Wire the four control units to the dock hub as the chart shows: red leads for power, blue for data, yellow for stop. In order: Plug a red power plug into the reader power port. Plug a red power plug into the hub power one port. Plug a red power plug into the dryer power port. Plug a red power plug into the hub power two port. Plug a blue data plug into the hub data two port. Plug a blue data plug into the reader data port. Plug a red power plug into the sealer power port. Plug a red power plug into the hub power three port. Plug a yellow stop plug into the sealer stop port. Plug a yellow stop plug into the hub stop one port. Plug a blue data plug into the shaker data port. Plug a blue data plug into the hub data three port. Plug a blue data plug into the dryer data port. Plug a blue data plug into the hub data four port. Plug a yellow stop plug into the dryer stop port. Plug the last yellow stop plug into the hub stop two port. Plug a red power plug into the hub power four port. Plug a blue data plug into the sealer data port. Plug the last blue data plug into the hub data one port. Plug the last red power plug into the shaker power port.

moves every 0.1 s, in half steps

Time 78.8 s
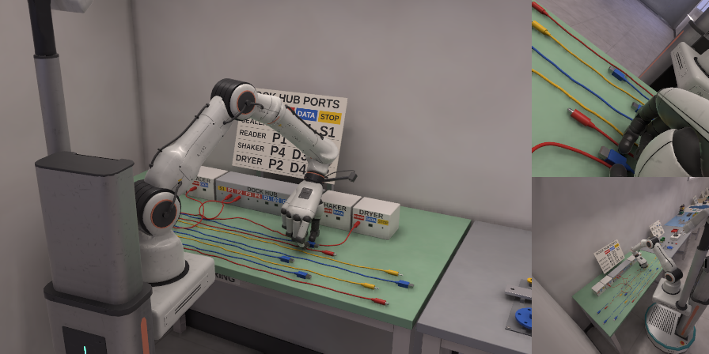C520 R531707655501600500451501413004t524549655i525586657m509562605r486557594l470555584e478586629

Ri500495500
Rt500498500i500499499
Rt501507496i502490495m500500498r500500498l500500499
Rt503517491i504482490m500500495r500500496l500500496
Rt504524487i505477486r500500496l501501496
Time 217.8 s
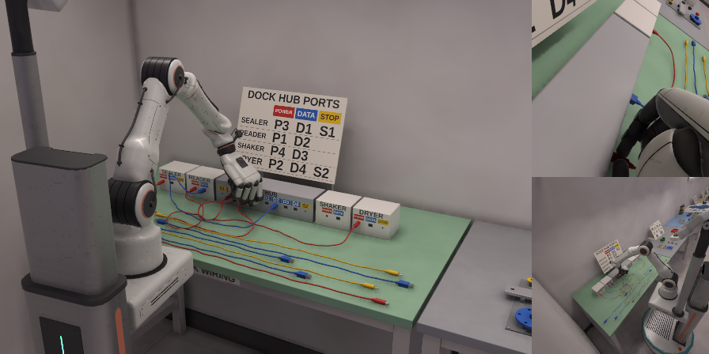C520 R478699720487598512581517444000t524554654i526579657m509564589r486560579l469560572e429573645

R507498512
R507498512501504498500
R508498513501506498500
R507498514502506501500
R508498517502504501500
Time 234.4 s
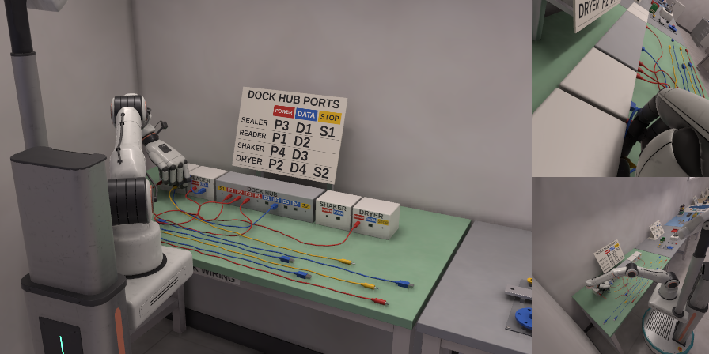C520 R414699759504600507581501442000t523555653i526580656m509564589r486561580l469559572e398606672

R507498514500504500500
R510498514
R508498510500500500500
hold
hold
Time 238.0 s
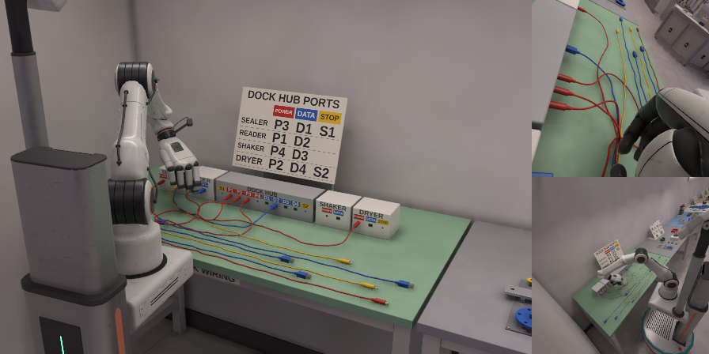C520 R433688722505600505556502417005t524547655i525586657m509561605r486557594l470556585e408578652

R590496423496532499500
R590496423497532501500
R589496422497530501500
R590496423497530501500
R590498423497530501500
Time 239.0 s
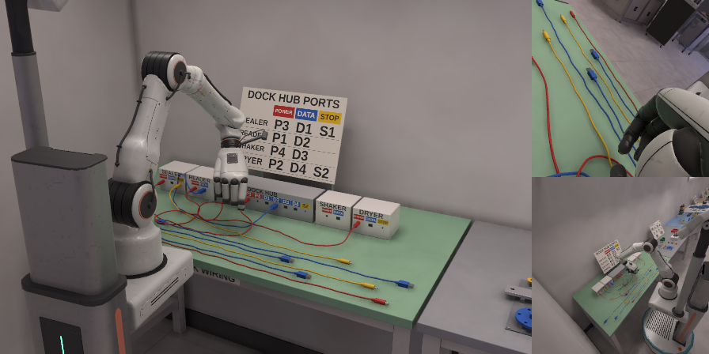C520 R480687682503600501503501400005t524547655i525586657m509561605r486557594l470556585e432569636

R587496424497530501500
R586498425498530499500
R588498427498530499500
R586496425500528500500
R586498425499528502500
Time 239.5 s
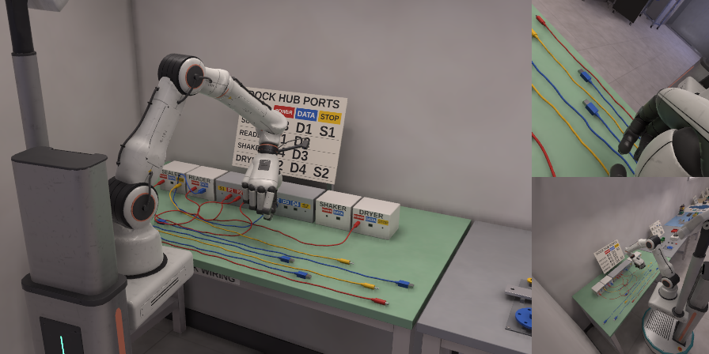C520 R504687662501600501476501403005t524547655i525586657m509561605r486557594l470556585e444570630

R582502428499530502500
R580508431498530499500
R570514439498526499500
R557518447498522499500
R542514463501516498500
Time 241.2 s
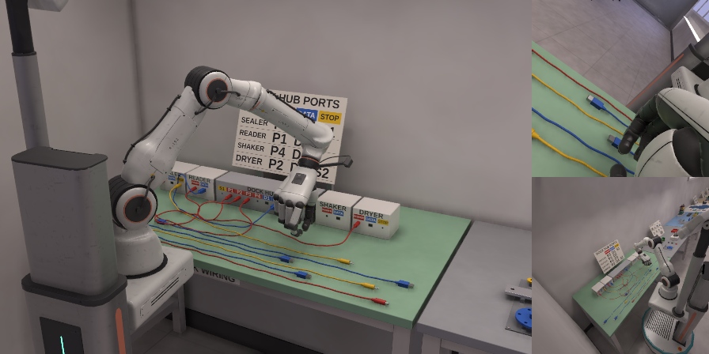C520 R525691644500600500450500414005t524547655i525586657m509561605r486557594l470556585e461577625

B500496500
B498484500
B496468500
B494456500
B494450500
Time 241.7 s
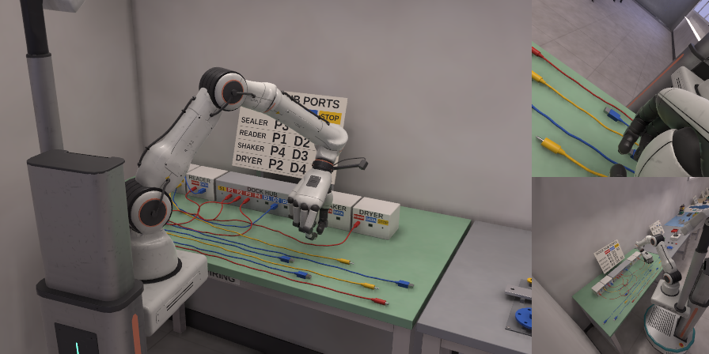C520 R538691637500600500450500414005t524547655i525586657m509561605r486557594l470556585e472577619

B494453501
R498498499 B496461501
B497476500
hold
hold
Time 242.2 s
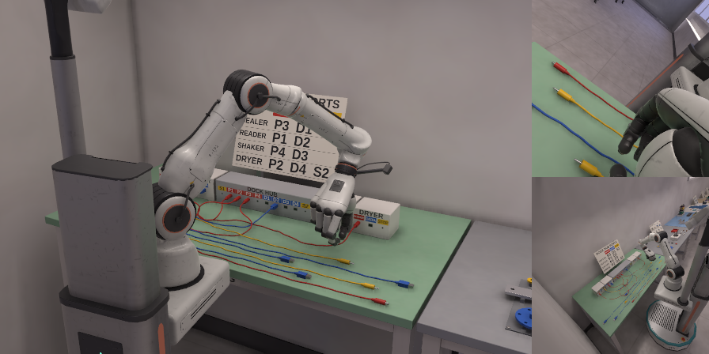C520 R551691630499600500450500414005t524547655i525586657m509561605r486557594l470556585e487577611

hold
hold
hold
hold
hold
R499504497
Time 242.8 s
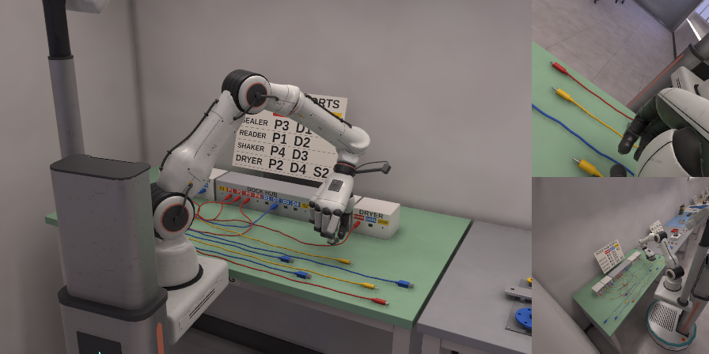C520 R550691630500600500450500414005t524547655i525586657m509561605r486557594l470556585e486577611

R503512495
R507524493
R512532493500498500500
R513540492
R514542490501498498500
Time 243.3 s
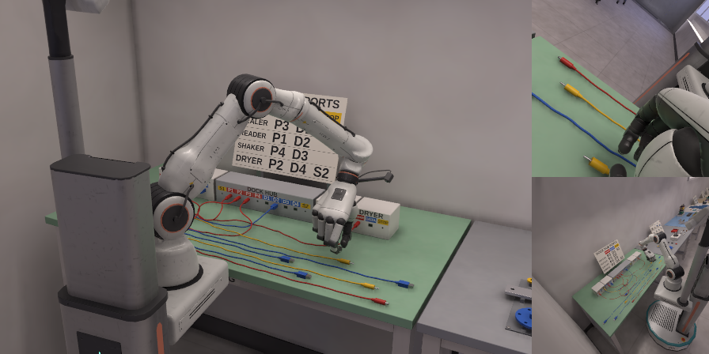C520 R552697629500600500450499413005t524547655i525586657m509561605r486557594l470556585e490581613

R511538491
R507532493
R502524497
R498518499
R498512499
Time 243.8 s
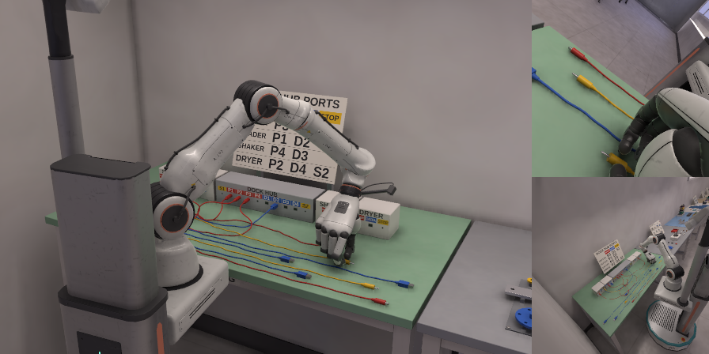C520 R555706627500600500451500413005t524547655i525586657m509561605r486557594l470556585e494585614

R498508499
hold
hold
Rt500507500i500496501
hold
Ri500496501
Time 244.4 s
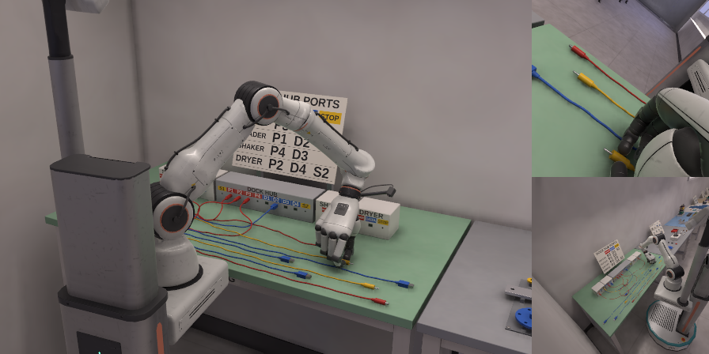C520 R555708627500600500451500413001t524551655i525584656m509561605r486557594l470556585e494585614

Rt500499499i500500501
Rt501507496i501492496m500500499r500500498l500500498
Rt502516491i503484491m500500496r500500496l501500496
Rt504523487i505478486m500500495r500500496
Ri504480488m500500495r500500496l501501496
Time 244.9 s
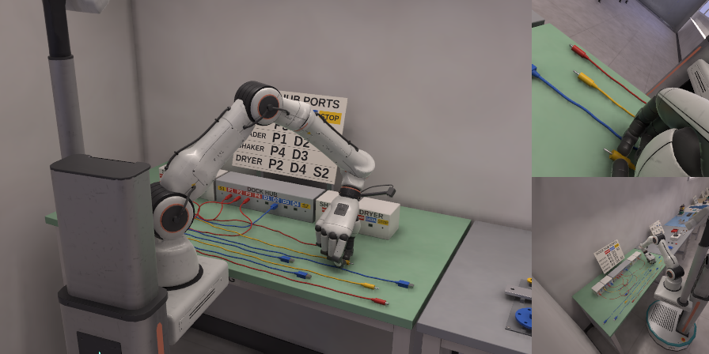C520 R555708627500600500451500413000t524554653i526580655m509561601r486557590l470556581e494585614

Ri504479488m500500495r500500496l501501496
Rt503521489m500500496r500500496
Rm500500496r500501496l500501497
Rt503522488i503479487m500500496r499501496l500501497
Rm500500496r499501496l500501497
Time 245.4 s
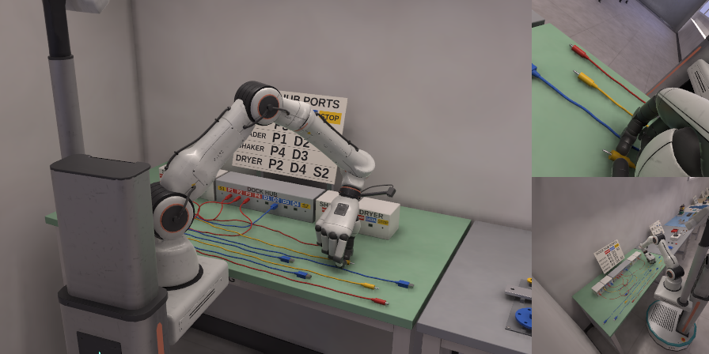C520 R555708627500600500451500413000t524555653i527580656m509562594r486557584l470558576e494585614

R498498499m500501496r499501497l500501497
R498494499
R496482499500498500500m500502498r500502498l500501498
R493468503500494500500
R487450508499488497500
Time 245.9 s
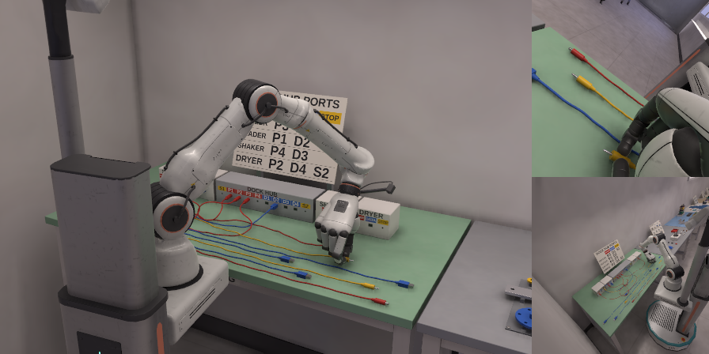C520 R554705628500600500453500412000t523555653i526580656m509564589r486559580l469559572e492583614

R481434514498482496500r499502499
R471426519498476496500
R459428528498472496500
R447442539496472495500
R436464549496472495500
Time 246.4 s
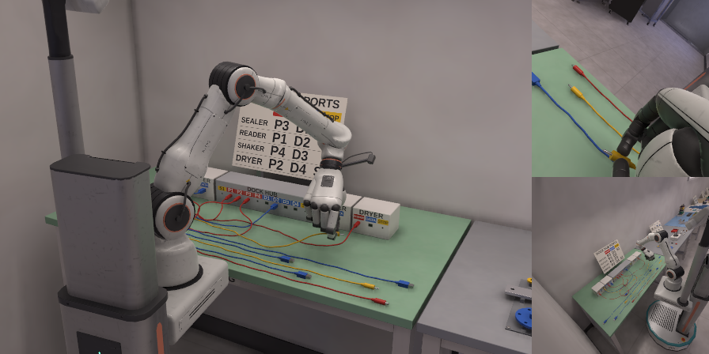C520 R546687634505600500474501404000t523555653i526580656m509564589r485561579l469559572e477571612

R423482557498472496500
R417492562498472496500
R415498566499472497500
R413500565501472496500
R413500565501470496500
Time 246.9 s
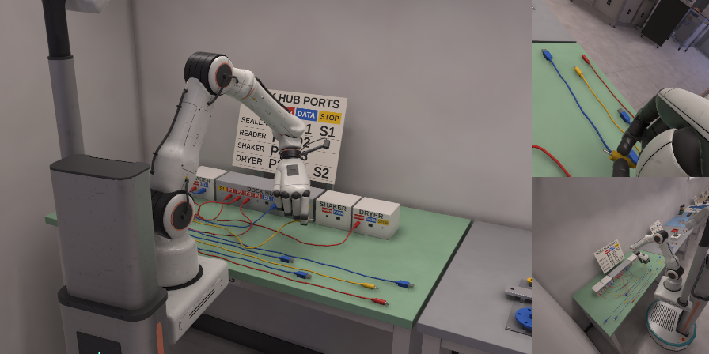C520 R524685652510599500501500400000t523555653i526580656m509564589r485561579l469559572e462566614

R413498565502470497500
R415498566502472497500
R414498563502472497500
R414500563501470498500
R415500566504470498500
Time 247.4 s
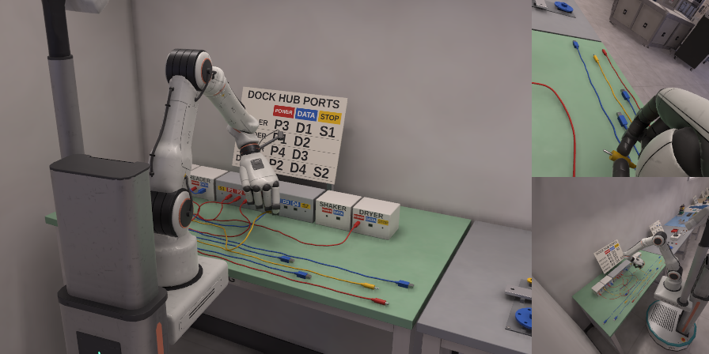C520 R503685668514599503525499403000t523555653i526580656m509564589r485561579l469559572e450565618

R417498567504472498500
R416498564504472498500
R417500562504472498500
R416500564504470498500
R418498565506470499500
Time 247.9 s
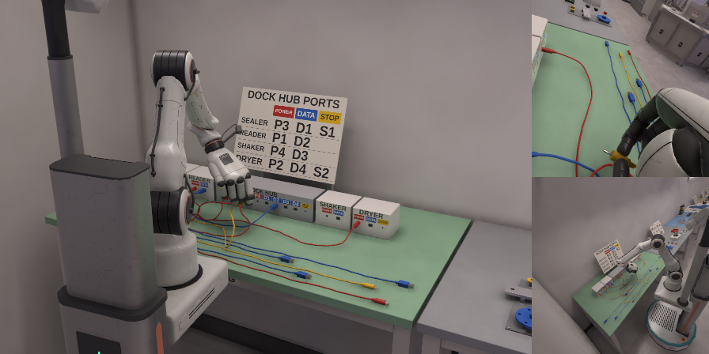C520 R477685688517598509553499415000t523555653i526580656m509564589r485561579l469559572e439566622

R418498565506470499500
R420500562506472499500
R421506560506472499500
R428512557506470499500
R438524550506470499500
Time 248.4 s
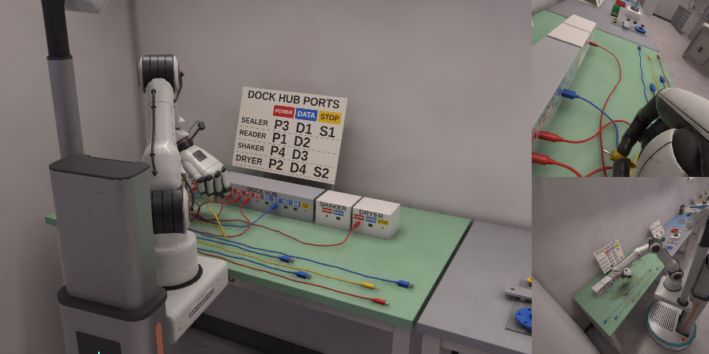C520 R457686704517597516572499430000t523555653i526580656m509564589r485561579l469559572e429570628

R446532541506470499500
R456536533506474499500
R469532525506480499500
R482522517504486501500
R493512507503492502500
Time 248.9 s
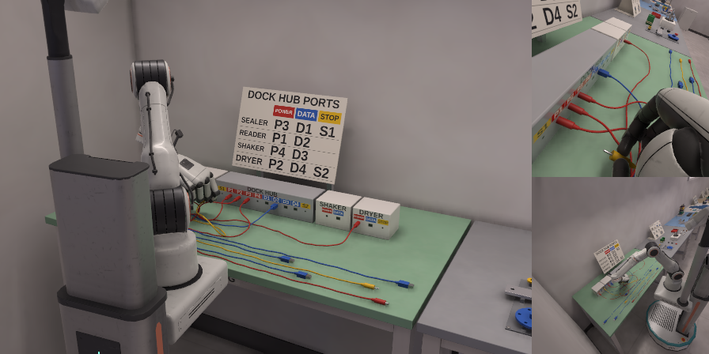C520 R444695715515596523586499449000t523555653i526580656m509564589r485561579l469559572e423574632

R499502502
R501498498
hold
hold
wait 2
R505498496
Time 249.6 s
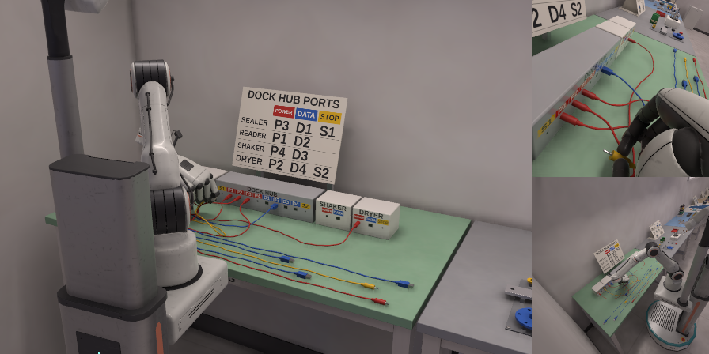C520 R444696715514596524587500450000t523555653i526580656m509564589r485561579l469559572e423573632

hold
hold
hold
hold
R504500505496500499500
R509502516488502497500
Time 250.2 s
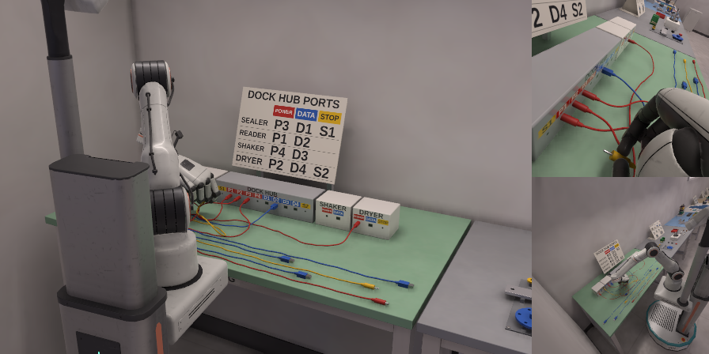C520 R444696715514596523587499451000t523555653i526580656m509564589r485561579l469559572e424574632

R516506530480506494500
R520512542473508494500
R524514547468510493500
R525514548471510493500
R522512539482508495500
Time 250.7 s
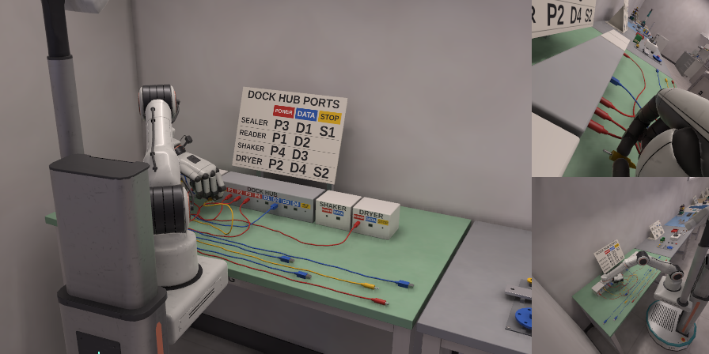C520 R450699726520598495582480446000t523555653i526580656m509564589r485561579l469559572e423593651

R519508529489504498500
R516502523
R514498519
R510498514
R508498513
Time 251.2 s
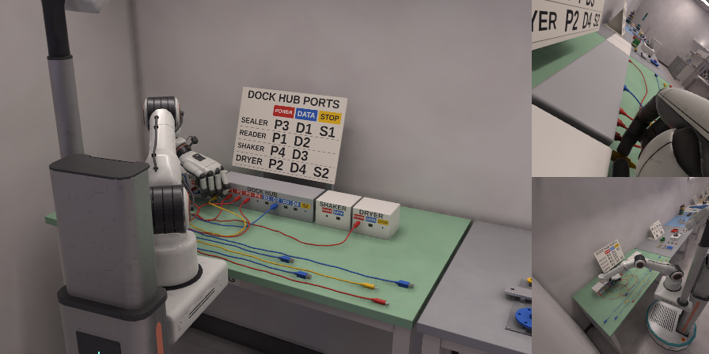C520 R453700731521597491581478446000t523555653i526580656m509564589r485561579l469559572e425603657

R509498511501500498500
R509498511500502500500
R508498513500504500500
R508498513500506500500
R508498513503506499500
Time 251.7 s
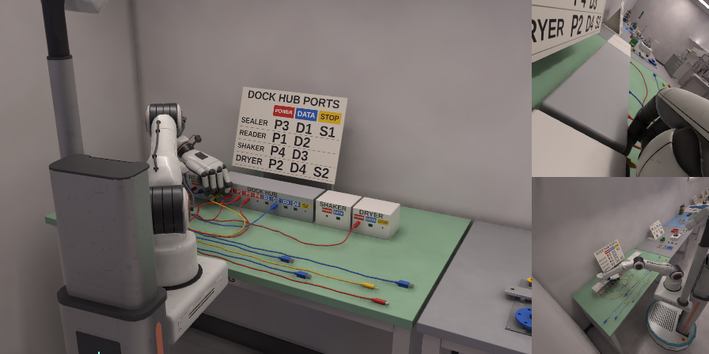C520 R455700735521597490579477443000t523555653i526580656m509564589r485561579l469559572e425609660

R508500513502506501500
R508498513
R509498511500500500500
R506498509500500500500
hold
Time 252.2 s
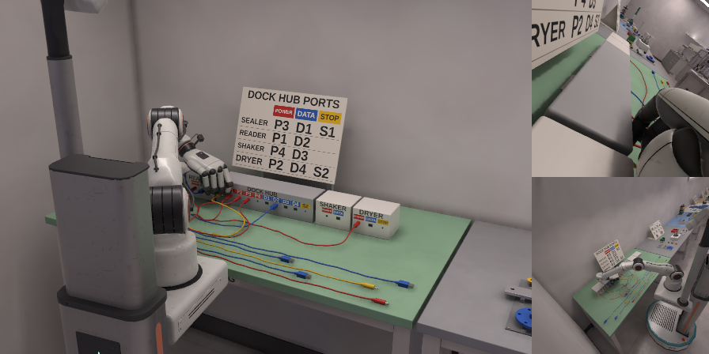C520 R456700737520597491578478441000t522556653i526581656m509564589r485561579l469559572e426612661

hold
R503498502
R501498498
R501498496
R499498494
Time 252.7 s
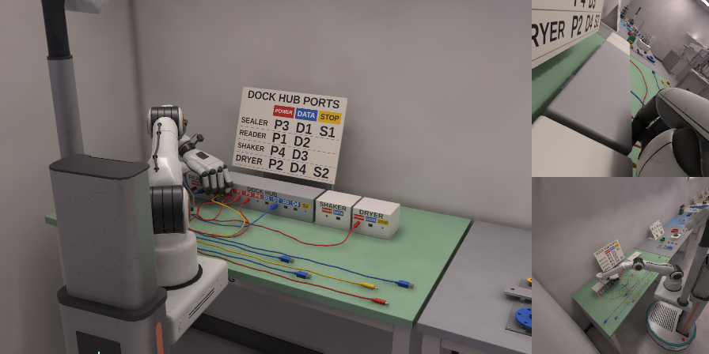C520 R456700737521597491578478441000t523556653i526581656m509564589r485561579l469559572e426611661

R499498494
R499498494
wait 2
Rt502511495i502488494
Rt499500500i500499500
Rt500499500i500501500
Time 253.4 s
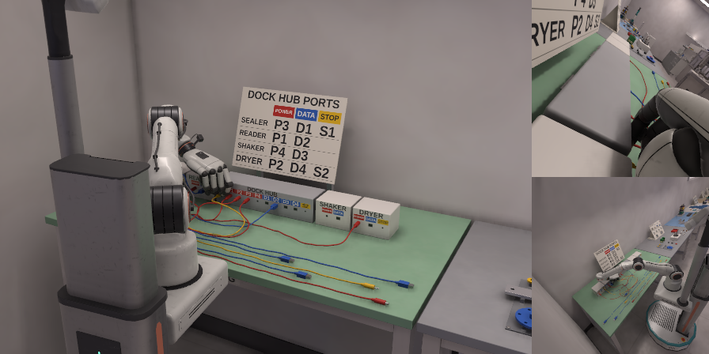C520 R456700736520597490578478441000t523555653i526581656m509564589r485561579l469559572e426611661

Rt500499500i500501500
Rt500498499i500501499
Rt500497499i500502499
Ri500502500
Ri500502500
R501498496
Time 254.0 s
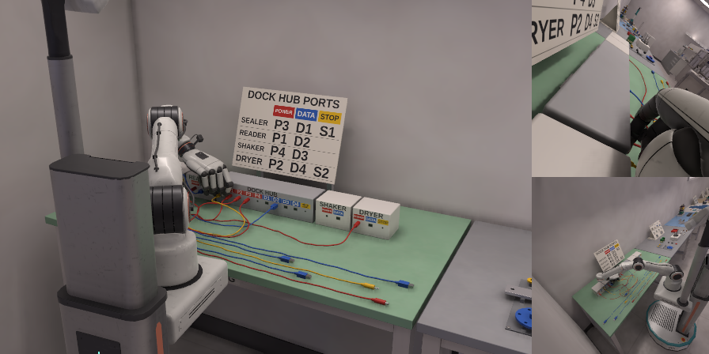C520 R455700736520597490578478441002t523551653i526585656m509564589r485561579l469559572e426611661

R497498493r501500500l499500500
R493496488t501498501m500498507r501498506l500498505
R491496482t501498502i500500501m500499508r501498505l500498504
R485490476m499500508l501497505
R478478468t500499501m499500508r500499503l501497505
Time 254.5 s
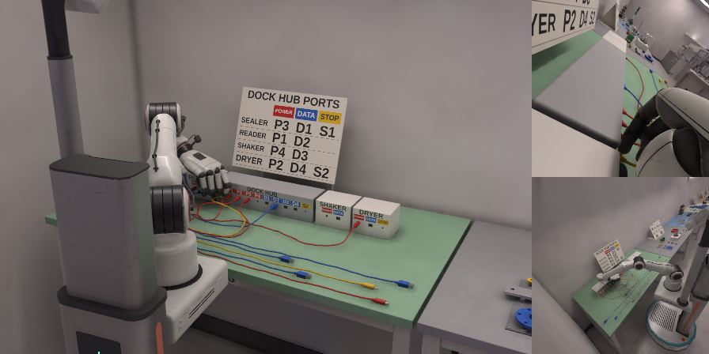C520 R453699733520597490578478441004t524549654i526586657m509563597r487559584l468557576e425607659

R476466460t500499500m500500503r499499503l502497504
R476454453m500500503r499499503l502499504
R489452444500504500500m500500503r500500503
R506456437500510500500m500500503r500500503
R525470430499518502500m500500503r500500503l500501502
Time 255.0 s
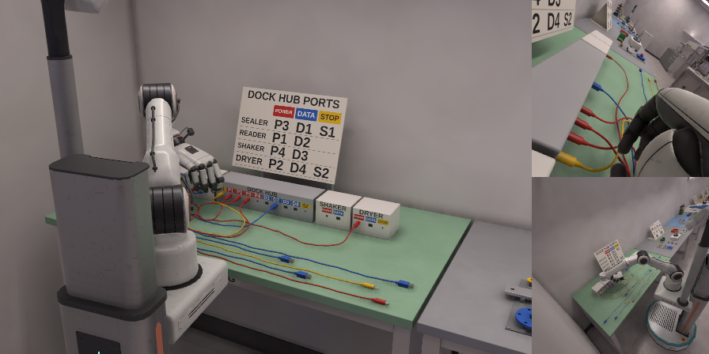C520 R449689720520598491576479439005t524548654i526586657m509562604r486558590l470554582e424591649

R543480425499526504500r500500503
R555490421499532504500r500500503l500501502
R559496416499536504500r500499502
R560498415501538506500
R560498415502540504500
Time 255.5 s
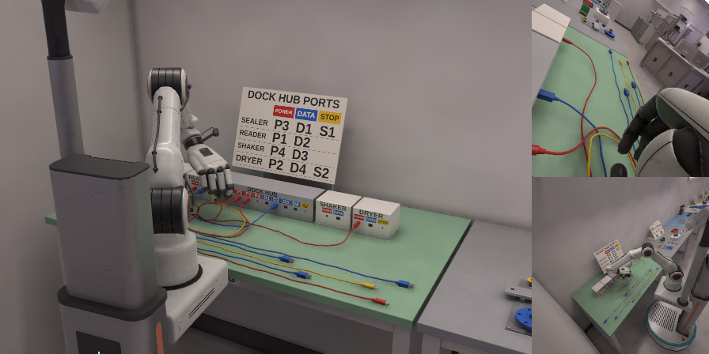C520 R462687699513599489556484419005t524548654i526586657m509562605r486557594l470555584e434579640

R559496416502538504500
R560498415502538504500
R561498416502538504500
R559498416502538504500
R559496416503538502500
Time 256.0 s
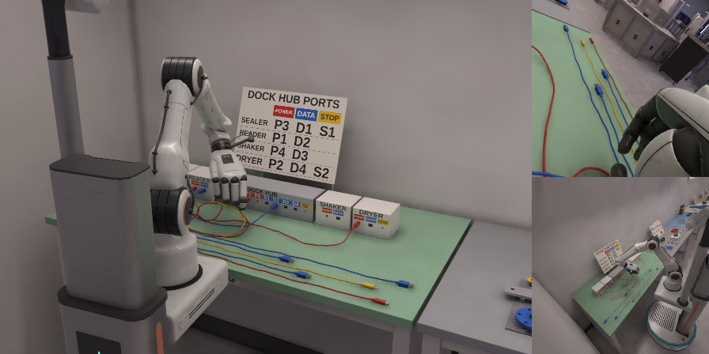C520 R477687677505599490526489404005t524548654i526586657m509562605r486557594l470555585e445570629

R560496415503538502500
R557498415503538502500
R558498414504538501500
R557500415503538499500
R556502417503538499500
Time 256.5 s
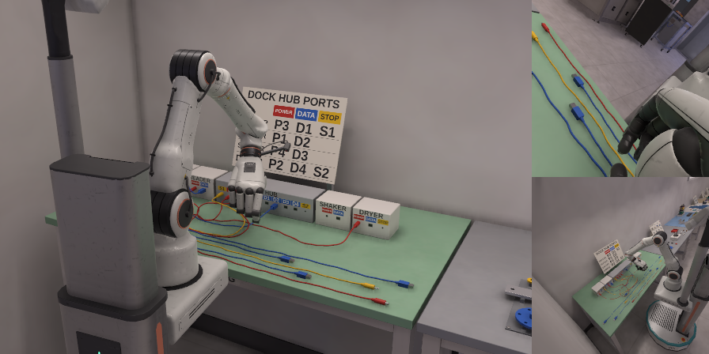C520 R493687655501600494490494401005t524548654i526586657m509562605r486557594l470555585e454565616

R550512425504536501500
R546522432506536499500
R540530437504536498500
R533532447504532498500
R523530462501524498500
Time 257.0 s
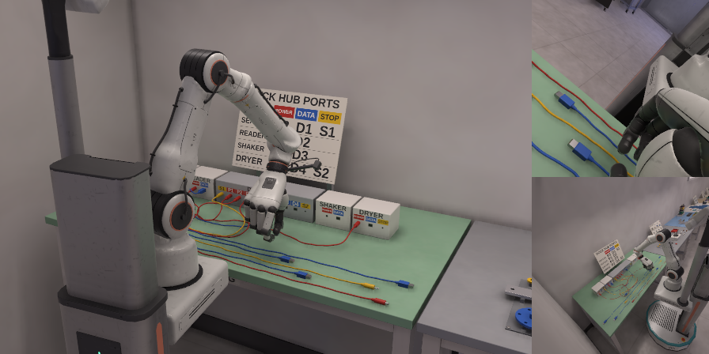C520 R503692639499600499461499408005t524548654i526586657m509562605r486557594l470555585e462564609

R515522474501516498500
R509510487501510498500
R502502494
hold
hold
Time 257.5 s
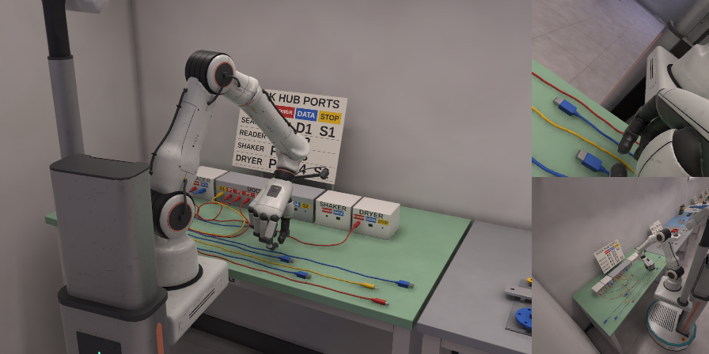C520 R507697634500600500450500413005t524548654i526586657m509562605r486557594l470555585e465565609

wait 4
R498500499
hold
hold
hold
R502502497t500498501i499501500
R506508494
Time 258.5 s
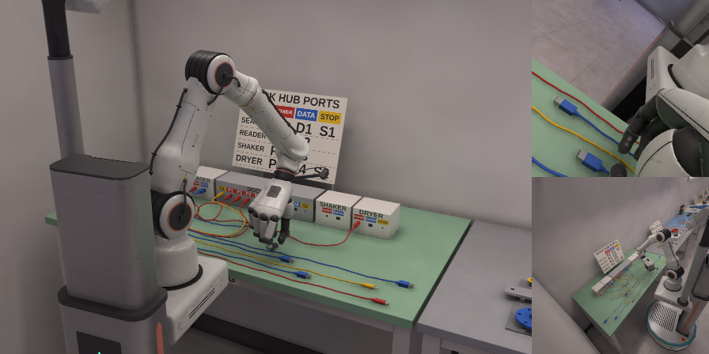C520 R507697634500600500450500413006t524547655i525587657m509562605r486557594l470555585e465565609

R512518493t500498500
R516526491
R516530491500498500500
R513528492
R508524496
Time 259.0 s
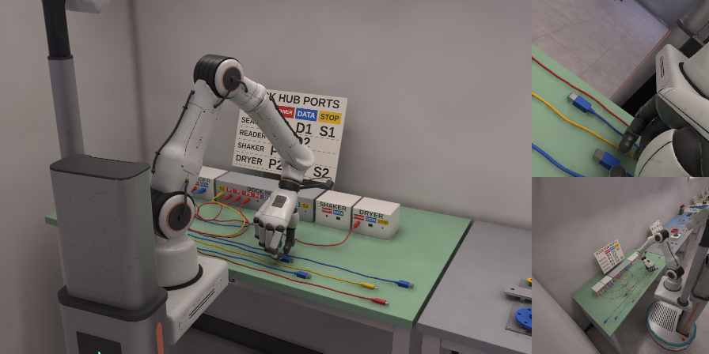C520 R511705632500600500451500413008t524546654i525587657m509562605r486557594l470555585e470568611

R502518497
R499512497
R498506499
hold
hold
hold
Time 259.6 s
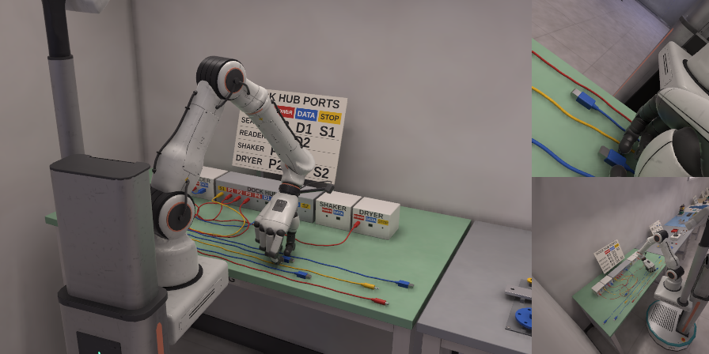C520 R511707632500600500451500413008t524546654i525587657m509562605r486557594l470555585e471569613

Rt501506500i501495500
hold
Rt500505500i500494499
Rt500502499i500496498
Rt501511494i502487493m500500497r500501497l500501497
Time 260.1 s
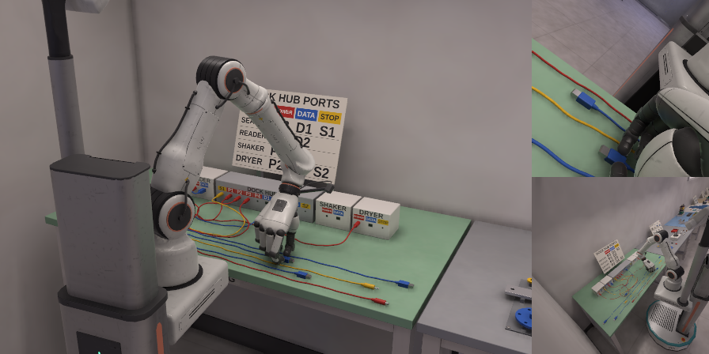C520 R511707632500600500451500413001t524550655i525583657m509562605r486557594l470555585e471569613

Rt503520489i504480488m500499495r500500496l501500496
Rt503522488i505478487r500500496l501501496
Rt503523487i505477486m500500495r500500496l501501496
Rm500500495r500500496
Rm500500496r500501496l500501497
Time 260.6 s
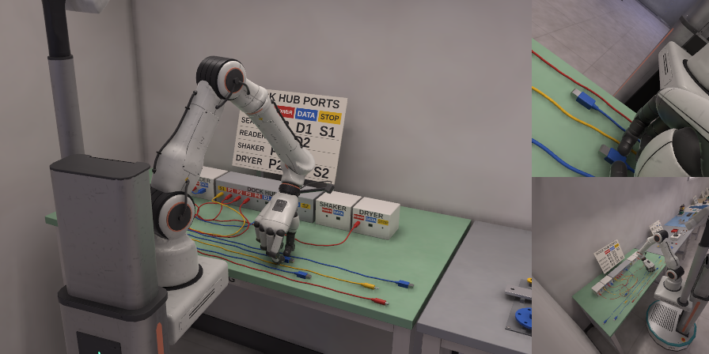C520 R511707632500600500451500413000t525551654i526582656m509561597r486557587l470557578e471569613

Rm500500496r500501496l500501497
R499498497m500500496r499501496l500501497
R499494497t503524487m500500496r499501496l500501497
R500486500500498500500m500501497l500501497
R503476502500494500500m500501497r500502498l500501498
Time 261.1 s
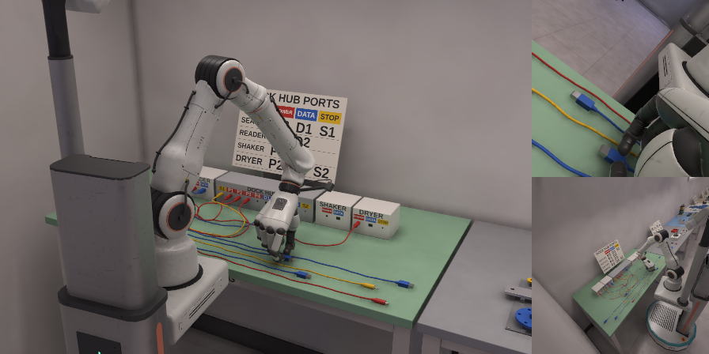C520 R511706632500600500452500412000t525551654i526582657m509562591r486558581l469559574e470568612

R504468505499486497500
R507462507498476496500m500502499r500502499
R509456508496470495500
R512454511497466493500
R511454512497464493500
